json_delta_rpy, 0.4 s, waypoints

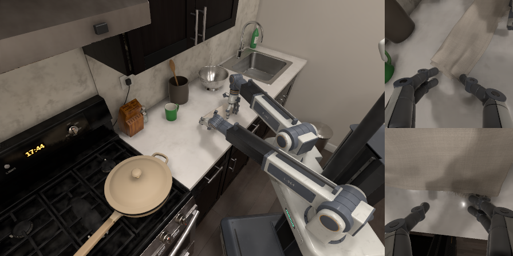R 209 -619 26, 2 22 -98, -72 -68 -17, 73, tips 0 -46 146, 12 45 146, -12 44 147. L 390 -533 28, 5 -71 -70, -88 31 -37, 39, tips 0 28 145, 12 -27 147, -12 -28 147. Camera 610 447 952, -9 -71 -69, -99 11 2

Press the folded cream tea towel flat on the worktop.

{"right": {"position": {"x": -0.1, "y": 0.4, "z": -3.0}, "rotation": {"roll": 0.5, "pitch": 0.0, "yaw": -0.3}, "grip": 0.60, "thumb": {"thumb_x": 0.0, "thumb_y": -0.3, "thumb_z": -0.1}, "index": {"index_x": 0.0, "index_y": 4.9, "index_z": 1.2}, "middle": {"middle_x": 0.0, "middle_y": 0.5, "middle_z": 0.0}}, "left": {"position": {"x": 0.8, "y": -0.1, "z": -3.4}, "thumb": {"thumb_x": 0.0, "thumb_y": -0.1, "thumb_z": 0.0}, "index": {"index_x": 0.0, "index_y": -0.1, "index_z": 0.1}, "middle": {"middle_x": 0.0, "middle_y": -0.5, "middle_z": -0.3}}}
